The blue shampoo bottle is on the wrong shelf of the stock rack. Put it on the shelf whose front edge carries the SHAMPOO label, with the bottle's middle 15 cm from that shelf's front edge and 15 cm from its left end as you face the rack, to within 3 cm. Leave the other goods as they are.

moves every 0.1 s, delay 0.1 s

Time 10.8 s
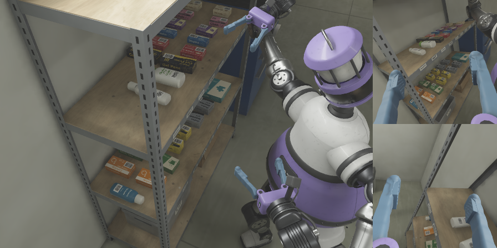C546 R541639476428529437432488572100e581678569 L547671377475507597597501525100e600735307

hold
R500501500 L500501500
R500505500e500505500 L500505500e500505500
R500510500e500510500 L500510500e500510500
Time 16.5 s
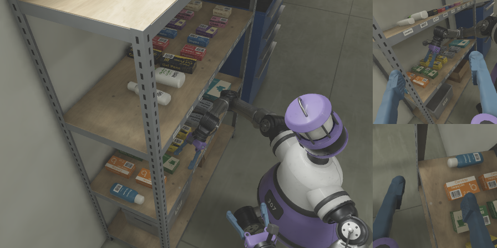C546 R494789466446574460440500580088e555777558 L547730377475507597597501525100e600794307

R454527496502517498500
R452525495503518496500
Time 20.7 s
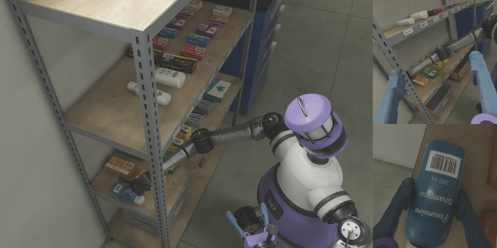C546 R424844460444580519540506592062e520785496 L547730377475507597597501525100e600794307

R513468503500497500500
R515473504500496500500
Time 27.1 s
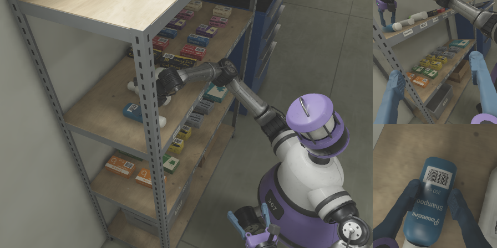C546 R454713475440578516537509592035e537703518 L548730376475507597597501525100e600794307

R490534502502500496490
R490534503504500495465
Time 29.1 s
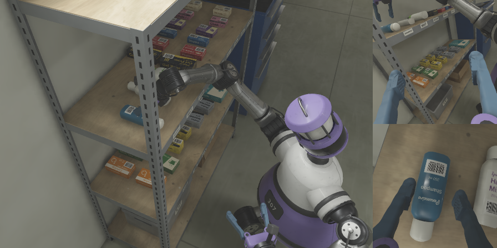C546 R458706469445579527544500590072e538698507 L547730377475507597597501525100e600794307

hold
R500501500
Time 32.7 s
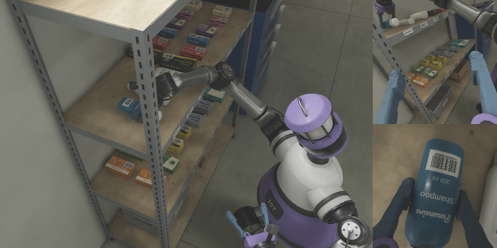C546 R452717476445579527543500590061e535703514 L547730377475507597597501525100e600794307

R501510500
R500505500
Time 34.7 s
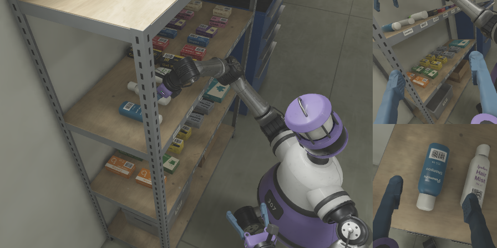C546 R470695469441577524540502592094e542695511 L547730377475507597597501525100e600794307

R521479491500499501500e513488495
R518483494500499501500
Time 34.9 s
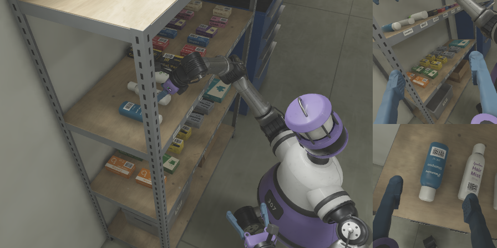C546 R475689467441577524539502592094e545692509 L547730377475507597597501525100e600794307

R512488496
R505495498
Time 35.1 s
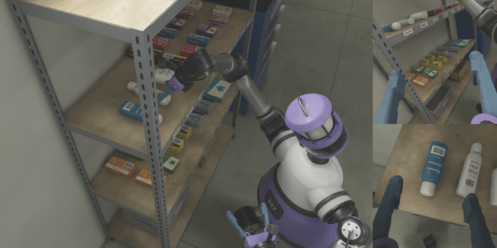C546 R479685466440576523539502592094e548689508 L547730377475507597597501525100e600794307

hold
R500500500
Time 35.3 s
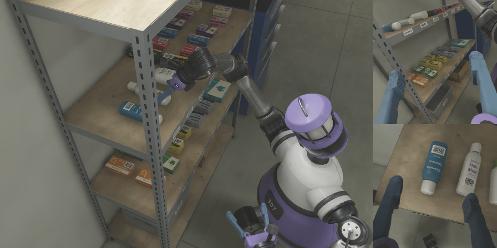C546 R479685465440577523539502592094e548689508 L547730377475507597597501525100e600794307

hold
hold
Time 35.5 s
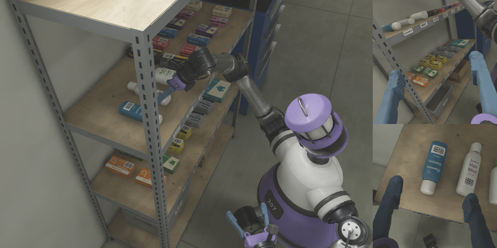C546 R479685466440577523539502592094e548689508 L547730377475507597597501525100e600794307

hold
hold
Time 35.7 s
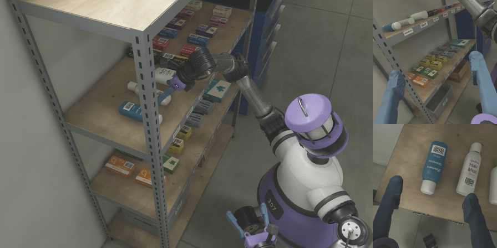C546 R479685465440577523539502592094e548689507 L547730377475507597597501525100e600794307

hold
hold
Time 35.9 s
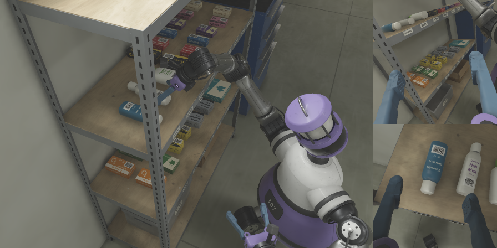C546 R479685465440577523539502592094e548689507 L547730377475507597597501525100e600794307

done
